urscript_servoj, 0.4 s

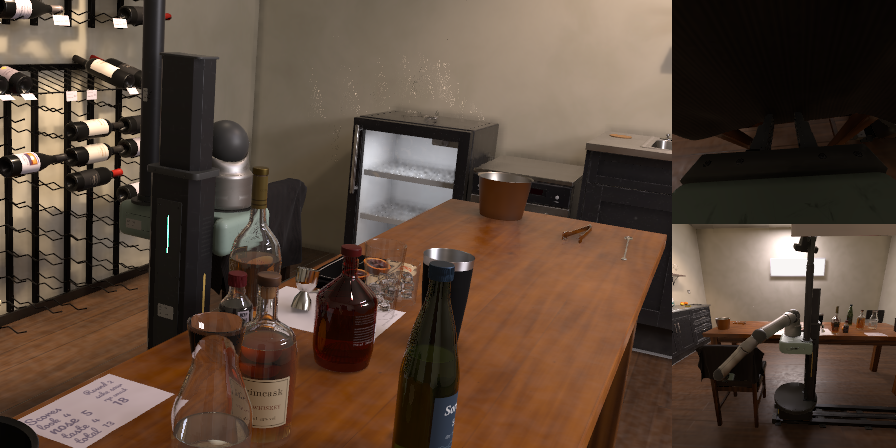R joints -58 99 -38 52 3 71 139, 525 223 550, 7 -80 -60, -99 -2 -10, 29. Torso joints 460. Base. Camera -1701 -1171 1331, 87 42 -24, 45 -89 8
servoj([-1.0137, 1.7239, -0.6716, 0.9074, 0.0500, 1.2349, 2.4272])
rq_move(187)
set_torso([0.460])
set_base([0.000, 0.000, 0.0000])

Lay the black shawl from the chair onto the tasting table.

servoj([-1.0103, 1.7277, -0.6724, 0.8964, 0.0495, 1.2434, 2.4276])
rq_move(80)
set_base([0.000, 0.000, 0.0002])
